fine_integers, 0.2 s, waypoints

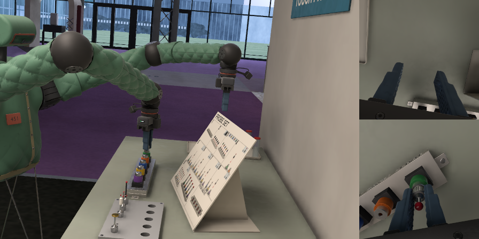R 621 166 926, 0 1 -100, 4 100 1, 16. L 873 329 1092, 0 0 -100, 30 -95 0, 46. Base. Camera 1301 -1466 1375, -32 93 -19, 94 34 8
62086,16639,92582,661,31406,96,1604,87306,32934,109186,31035,4808,-33,4583,0,0,0

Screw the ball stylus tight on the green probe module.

62041,16661,92548,8656,30226,78,0,87306,32922,109206,31090,4952,74,4583,-4,-1,9
